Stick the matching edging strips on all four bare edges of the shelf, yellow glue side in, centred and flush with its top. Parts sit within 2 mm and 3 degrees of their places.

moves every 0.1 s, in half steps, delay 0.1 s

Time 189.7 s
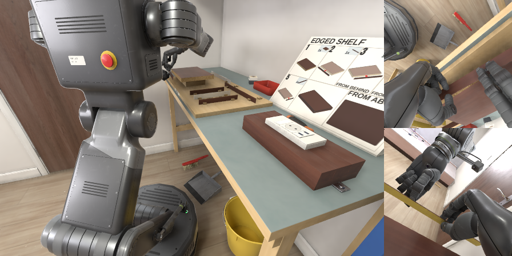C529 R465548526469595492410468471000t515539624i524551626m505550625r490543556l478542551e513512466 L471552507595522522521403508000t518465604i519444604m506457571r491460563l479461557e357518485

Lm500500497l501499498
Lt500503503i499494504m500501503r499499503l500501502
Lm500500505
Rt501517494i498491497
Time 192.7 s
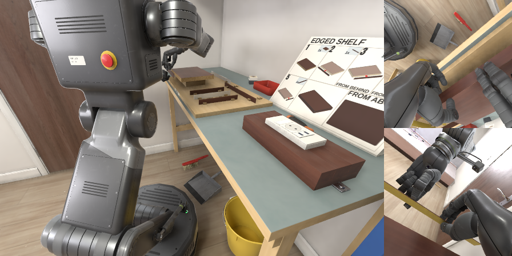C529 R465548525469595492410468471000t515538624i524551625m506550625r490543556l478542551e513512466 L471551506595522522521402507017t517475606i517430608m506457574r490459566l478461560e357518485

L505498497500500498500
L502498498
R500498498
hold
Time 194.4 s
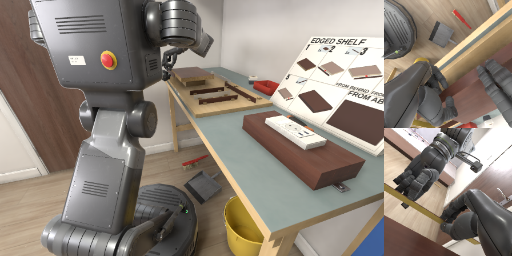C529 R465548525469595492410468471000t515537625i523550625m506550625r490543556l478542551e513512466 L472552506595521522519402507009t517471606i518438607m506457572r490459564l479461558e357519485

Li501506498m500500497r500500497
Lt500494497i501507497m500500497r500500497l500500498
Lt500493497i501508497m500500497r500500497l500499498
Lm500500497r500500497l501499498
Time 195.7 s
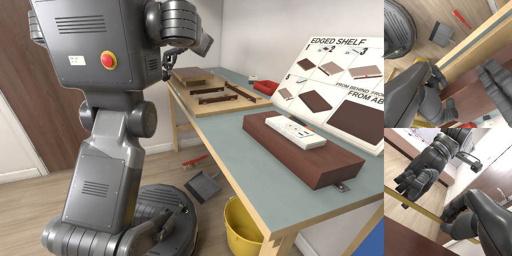C529 R465548525469595492410468471000t515537625i523551625m506550625r490543556l478542551e513512466 L472552506595521522519402507015t517475607i517433607m506457570r490460562l478461556e357519485

Li500499500m500500503r500500502
L500498498500498502500i500501500r500500502
L502498498500496502500m500500501r500500502l501500501
L502498498500496502500
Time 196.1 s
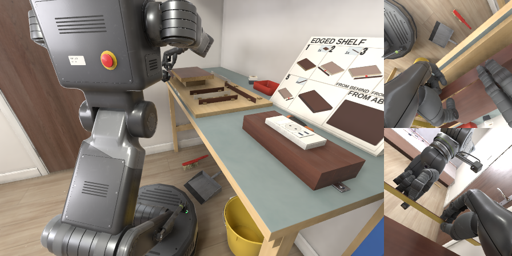C529 R465548525469595492410468471000t515537625i523551625m506550625r490543556l478542551e513512466 L472552506595521522520402507016t517475606i517431607m506457574r490460565l478461559e358519485

hold
hold
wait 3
L499502496500500508500
L497504496497500515500
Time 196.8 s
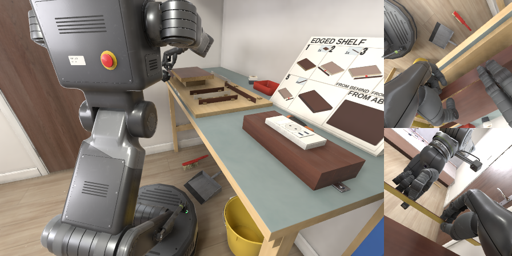C529 R465548525469595492410468471000t515537625i523551625m506550625r490543556l478542551e513512466 L472552506595522524521402508016t517475606i517431607m506457574r490460566l479461559e358519485

L499502496497500513500
hold
L500498498
hold
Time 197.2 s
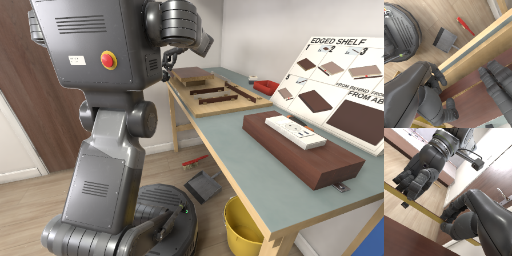C529 R465548525469595492410468471000t515537625i523551625m506550625r490543556l478542551e513512466 L472553506593529523527404509016t517475606i517431607m506457574r490460566l479461559e360517486

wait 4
L500496498t500498500i500502500
Lt500496500i500505500
Lt500496500
Lt500497500i501505500
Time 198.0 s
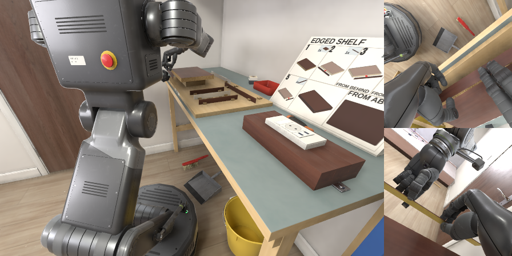C529 R465548525469595492410468471000t515537625i523551625m506550625r490543556l478542551e513512466 L472553506593529523527404509012t518472606i517434608m506457574r490460566l479461559e360517486

Lt500498500i501505500
Lt500498500
Lt500501499i500501499
Lt500498498i500502498m500500498r500500498l500500499
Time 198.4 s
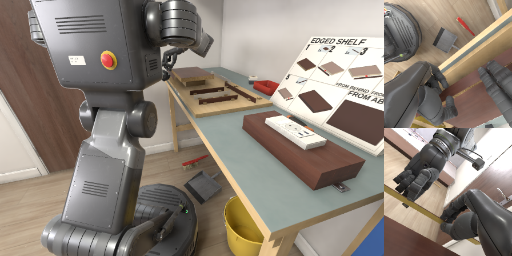C529 R465548525469595492410468471000t515537625i523551625m506550625r490543556l478542551e513512466 L472553506593529523527404509009t517471607i518438608m506457574r490460566l479461559e360517486

Lm500500497r500500497l500500498
Lt500496499i500504499m500500497l500500497
L502498498t501496499i501505499m500500497r500500497
Lt501496498i501506498m500500497r500500497l500500498
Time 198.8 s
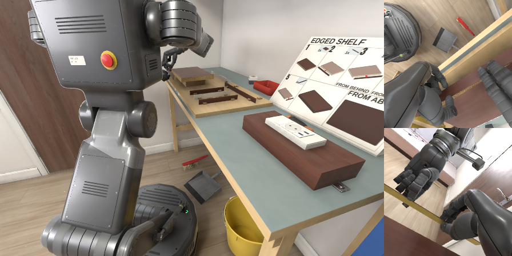C529 R465549525469595492410468471000t515537625i523551625m506550625r490543556l478542551e513512466 L472553506593529523527404509008t517470606i518437608m507457571r490460563l479461557e360517486

Lt501494498i501507497m500500497l500499498
Li501508496m500500497r500499498l501499498
Lt501493497m500500497r500499498l501499498
Lt501492496m500499498l500499498
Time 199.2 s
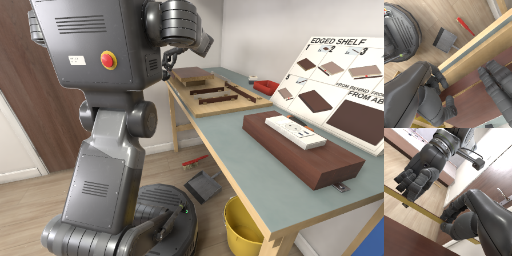C529 R465549525469595492410468471000t515537625i523551625m506550625r490543556l478542551e513512466 L472553506593529523527404509008t518470607i518438608m507456567r490459560l479460554e360517486

Li502508496r499499498
hold
hold
Rt500505499i500498500m500498499
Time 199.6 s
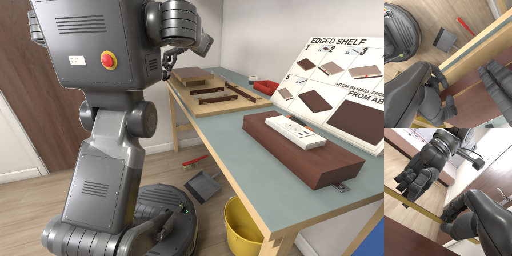C529 R465549525469595492410468471000t515537625i523551625m506550625r490543556l478542551e513512466 L472553506593529523527404509008t518470607i519438608m507456565r490458558l478459553e360517486

Rt501500500i500499500m500499500
Rt500499500i500501500m500501500 Li501509496m500500499r500499499l500500499
Rt500498500i500505501m500502500
Rt500498500i500504500m500503500
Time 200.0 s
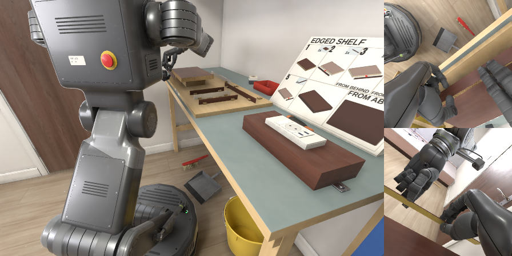C529 R465548525469595492410468471000t515536625i523551626m506551626r490543556l478542551e513512466 L472553506593529523527404509008t518470607i518438608m507456565r490458557l478459552e360517486

Rt500497500m500503500 Lm500500499
Rt500492499i500509499m500510499r500498504l501498502
Rt500485499i500516501m500515500r500499504l501497503
Rt500481498i500513500m500516500r500498507l500498505
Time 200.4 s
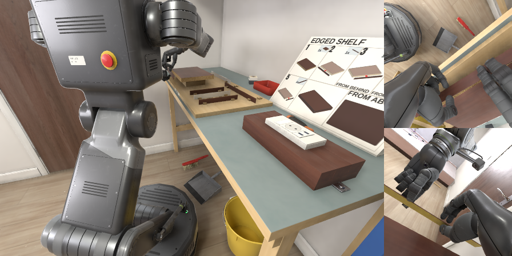C529 R465548525469595492410468471013t515531625i524559625m506559625r490542558l479540552e513512466 L472553506593529523527404509008t518470607i518438609m507456564r490457557l478459552e360517486

Rt500489499i500509499 Lt500493497
Rt500499500i500504499r500500503l501499503 Lr500500499l500499499
Rt500505501r500500502l501500502
Rr500500502
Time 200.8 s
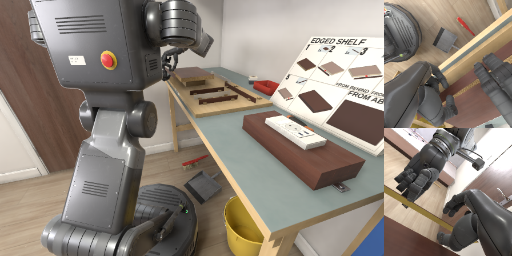C529 R465548525469595492410468471037t515519624i524571625m506572625r490541564l479538557e513512466 L472553506593529523527404509008t519469606i518438609m507456564r490458556l478458551e360517486

Rl500500501
Rr500500502l500500501
Rl500500501
hold
R501496496t500497500i500503500m500503500l500501501
R505486495500500498500t500496500i500504500m500504500 L504502501502500498500
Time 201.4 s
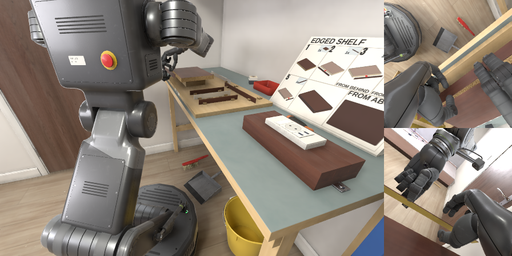C529 R465548525469595492410468471036t515521624i524572625m506572625r490541566l479539559e513512466 L472553506593529523527404509008t519469606i518438609m507456564r490458556l478458551e360517486

R511476494501500496500 L509508502504502497500
R524474489502500489500i500502500 L511512502503502495500
R539482482501500485500 L513510502503502495500
R550488477500500482500 L513508502503502495500
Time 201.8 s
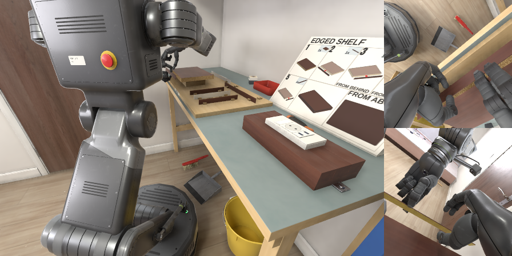C529 R468545524474596492408473471042t515518624i524575625m506576625r490541566l478539560e516511465 L473554507594526523525404508008t519469606i518438609m507456564r490458556l478458551e361518486

R556492474502500479500 L513506502504504497500
R558494476501500477500 L511508504502502498500
R559494478501500477500 L511506504502502498500
R559494480501500477500 L511508504
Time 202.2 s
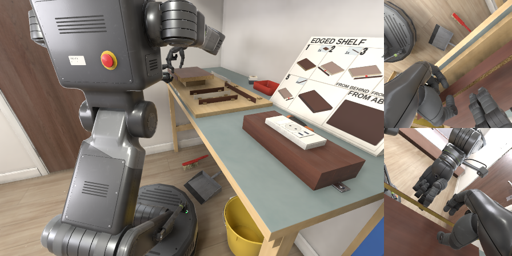C529 R481544520489599494405488471043t515518624i524576625m506576625r490541566l478539560e527509462 L476556508595524521523403506008t519469606i518438609m507456564r490458556l478458551e362520486

R553496481502498479500 L509506504502500498500
R534498487501498485500 L507504503
R515498493
hold
